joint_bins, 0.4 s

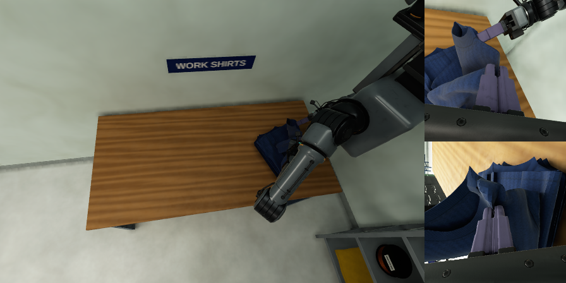R joints 21 62 -92 109 2 6 -89, 238 -130 182, 22 79 -58, 25 -62 -75, 2. L joints -33 54 -56 131 8 -8 -160, 127 24 298, 39 -80 -45, -76 -56 33, 5. Torso joints 692. Base. Camera -28 792 1271, 35 -28 -89, -50 -86 8

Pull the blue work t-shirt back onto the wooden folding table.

124 133 127 148 137 92 116 0 120 134 125 131 135 141 118 16 128 128 128 128
